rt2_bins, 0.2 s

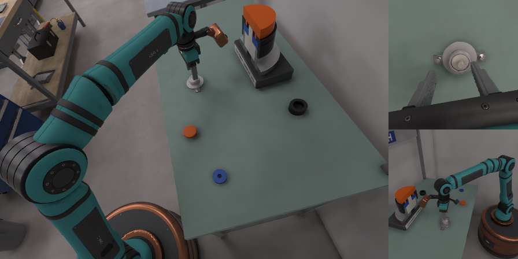R 649 507 80, -4 0 -100, -1 100 0, 59. Base. Camera 530 -109 635, 4 53 -84, 91 -36 -19

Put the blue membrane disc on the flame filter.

0 123 97 135 128 128 128 98 128 128 128
